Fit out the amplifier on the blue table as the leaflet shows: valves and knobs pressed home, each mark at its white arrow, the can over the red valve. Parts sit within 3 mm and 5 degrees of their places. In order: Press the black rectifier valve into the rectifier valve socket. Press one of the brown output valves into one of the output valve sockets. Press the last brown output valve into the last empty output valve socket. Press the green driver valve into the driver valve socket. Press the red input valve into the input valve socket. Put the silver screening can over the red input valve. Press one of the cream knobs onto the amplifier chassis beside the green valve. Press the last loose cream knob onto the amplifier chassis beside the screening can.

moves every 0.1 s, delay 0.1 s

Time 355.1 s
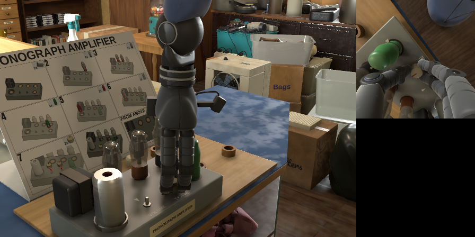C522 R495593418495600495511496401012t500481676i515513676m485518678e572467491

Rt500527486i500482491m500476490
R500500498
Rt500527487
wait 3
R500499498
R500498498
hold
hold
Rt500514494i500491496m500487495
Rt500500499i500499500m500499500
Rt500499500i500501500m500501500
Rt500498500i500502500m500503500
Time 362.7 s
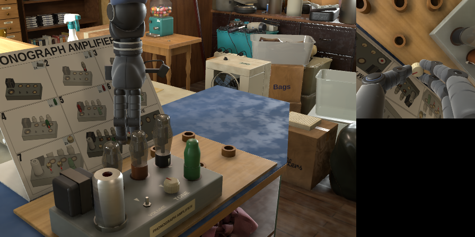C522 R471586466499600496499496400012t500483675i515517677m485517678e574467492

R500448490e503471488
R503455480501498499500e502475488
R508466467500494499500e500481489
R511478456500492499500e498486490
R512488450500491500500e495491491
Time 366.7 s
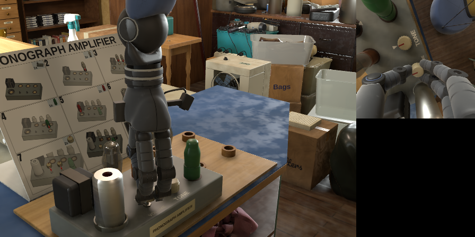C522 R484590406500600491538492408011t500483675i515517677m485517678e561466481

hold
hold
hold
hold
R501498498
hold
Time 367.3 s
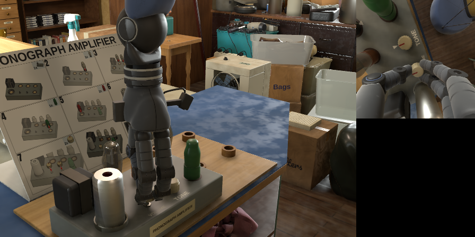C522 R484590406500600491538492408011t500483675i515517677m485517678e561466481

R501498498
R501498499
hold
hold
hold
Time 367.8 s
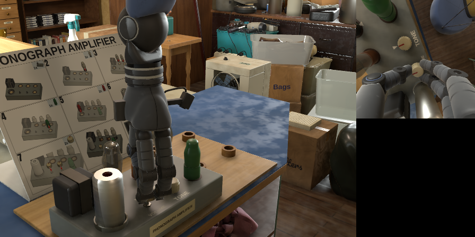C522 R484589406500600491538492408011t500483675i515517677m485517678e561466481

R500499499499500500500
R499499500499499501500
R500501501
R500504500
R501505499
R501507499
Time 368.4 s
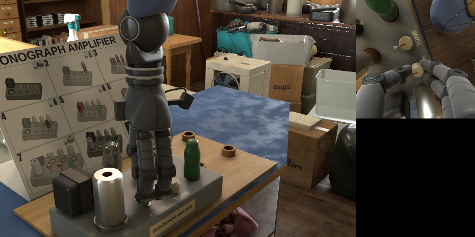C522 R484590407499599490539491408011t500483675i515517677m485517678e561467483

R501507499
R501505499
R501505499
R501506499
R501508499
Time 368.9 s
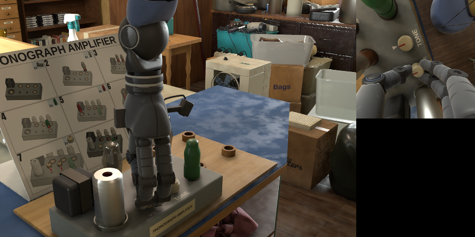C522 R483593407499600490539491408011t500484675i515517677m485517678e560469483

R500499499
R501499499
hold
hold
hold
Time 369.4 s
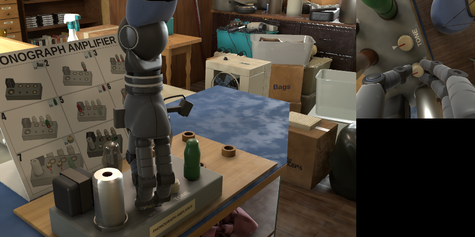C522 R483593407499600490539492408011t500484675i515517677m485517678e560469482

hold
Rt500523489i500481492m500479491
R502499500t500510496i500492497m500491497
Rt500499500i500501500m500501500
Rt500498500i500502500m500502500
Rt500497500i500502500m500502500
R502500499t500496500i500503500m500503500
Rt500493501i500505500m500505499
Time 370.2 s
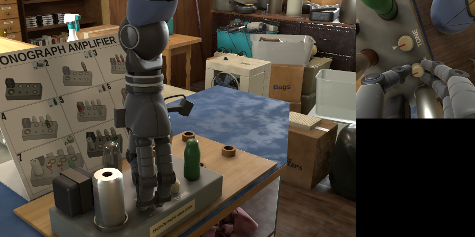C522 R484593407499600490539491408016t500482675i515520678m485521679e561469483

Rt500491501i500505500m500505499
Rt500491502i500503500
Rt500491502i500501500m500501500
Rt500492502m500499500
R500496499t500492502
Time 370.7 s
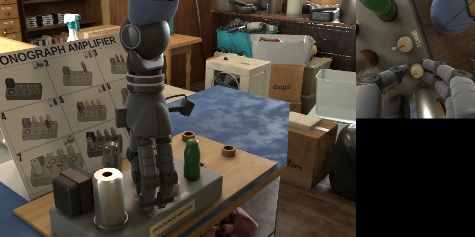C522 R484593407499600490539491408028t500475675i515525678m485526678e561469483

R499490499t500492503
R500478499t500499501
R500467498t500504500
R500458498501500500500t500505499e509474494
R500454497502500499500t500504499e507469488
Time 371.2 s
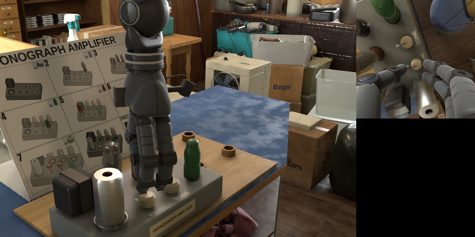C522 R484580407499600490539492408031t500472677i515525678m485525678e564461482

R501451496503500499500
R504452494504500500500
R510454491504500500500
R516458485504500499500e510470486
R520465482503500499500e514462481
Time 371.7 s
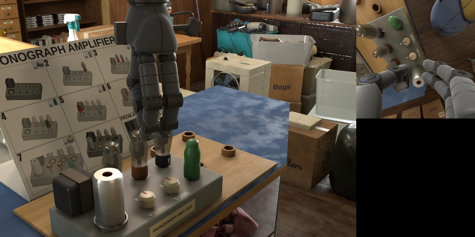C522 R487557404499600496539497408029t500473677i515525678m485525678e569447476

R521471482503500500500e515461479
R517479486e512475487
R512487491501500499500e506490495
R505494496
hold
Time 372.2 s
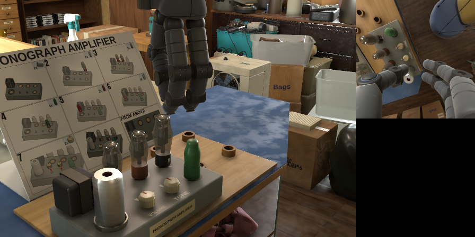C522 R495545398499600500539500408029t500474677i515525678m485525678e575431468

R500499498
hold
hold
hold
hold
R501499498
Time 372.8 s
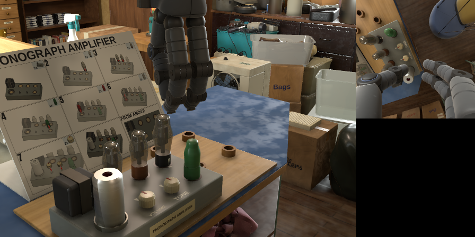C522 R495545398500600500539500408029t500474677i515525678m485525678e575431468

hold
hold
hold
hold
hold
hold
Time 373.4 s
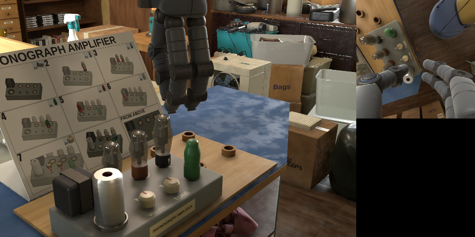C522 R495545397500600500539500408029t500474677i515525678m485525678e575431468

hold
hold
hold
hold
hold
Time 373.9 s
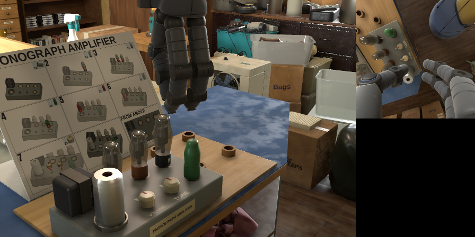C522 R495545397500600500539500408029t500474677i515525678m485525678e575431468

done
